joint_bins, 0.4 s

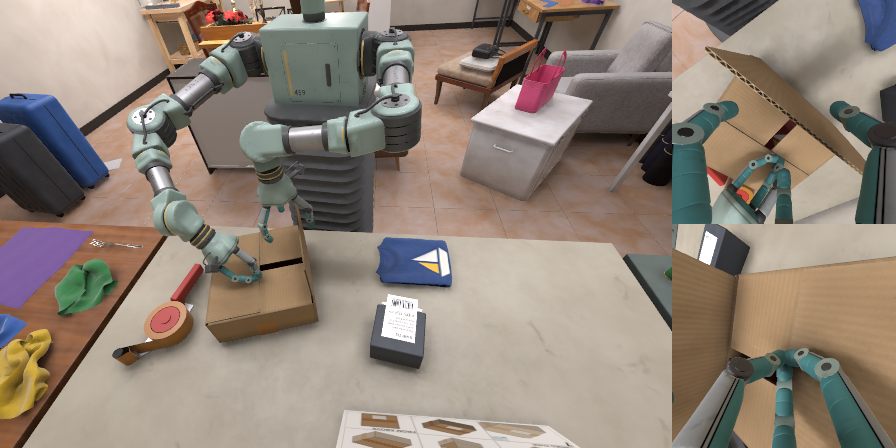R joints 77 29 -104 71 -68 52 -83, 577 -58 921, 1 64 -77, -1 -77 -64, 0, tips 0 -5 146, 5 4 147, -5 4 146. L joints 88 13 -95 97 -126 106 147, 463 6 1013, -1 5 -100, -10 99 5, 111, tips 0 63 147, 55 -31 147, -55 -32 147. Torso joints 468. Base. Camera 965 300 1561, -67 -21 -71, -23 97 -7

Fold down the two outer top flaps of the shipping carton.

128 128 128 128 128 128 128 71 128 128 128 128 128 128 128 128 128 126 128 122 119 126 138 144 198 128 128 128 128 128 128 128 128 128 128 128 128 128
